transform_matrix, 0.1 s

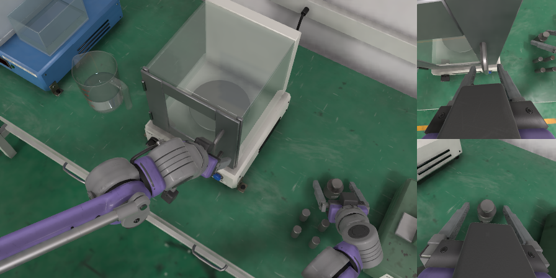R 720 -280 32, 68 40 -62, 50 -87 -1, 80. L 565 -17 190, 57 0 -82, 0 -100 0, 50. Camera 204 -233 1034, 40 26 -88, 54 -84 0
right matrix: 0.535 0.499 0.682 0.720 0.303 -0.867 0.396 -0.280 0.788 -0.006 -0.615 0.032; gripper: 0.080
left matrix: 0.819 -0.002 0.573 0.565 0.001 -1.000 -0.005 -0.017 0.573 0.004 -0.819 0.190; gripper: 0.050

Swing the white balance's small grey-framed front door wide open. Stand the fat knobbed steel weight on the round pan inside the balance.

right matrix: 0.535 0.499 0.682 0.724 0.303 -0.867 0.396 -0.277 0.788 -0.006 -0.615 0.024; gripper: 0.040
left matrix: 0.819 -0.002 0.573 0.570 0.001 -1.000 -0.005 -0.017 0.573 0.005 -0.819 0.184; gripper: 0.010
